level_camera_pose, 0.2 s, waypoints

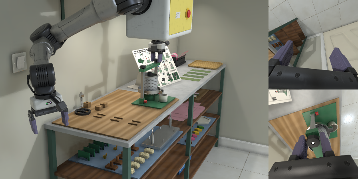R 144 418 2112, 0 100 0, 84 0 -54, 35. L -274 440 1078, 7 100 6, -86 9 -50, 94. Base. Camera 668, 0 28 96, 100 -2 0
R536604778500600500584500446035 L431610519507600506414509450094 B500500500

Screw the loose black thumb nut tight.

R536605778500600500584500446019
